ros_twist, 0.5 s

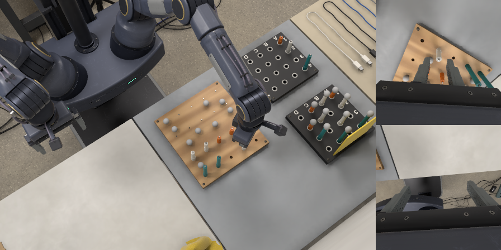R 385 -225 1060, 0 0 -100, 0 -100 0, 110. L 624 216 900, 0 0 -100, 43 -90 0, 32. Base. Camera 939 -141 2063, -36 19 -92, 56 83 -5

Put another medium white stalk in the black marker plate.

right_twist: {linear: {x: 0.000, y: 0.001, z: 0.000}, angular: {x: 0.00, y: 0.00, z: 0.00}}
right_gripper: {position: 0.110}
left_twist: {linear: {x: -0.001, y: 0.000, z: -0.086}, angular: {x: 0.00, y: 0.00, z: 0.00}}
left_gripper: {position: 0.032}
cmd_vel: {linear: {x: 0.000, y: 0.000}, angular: {z: 0.000}}
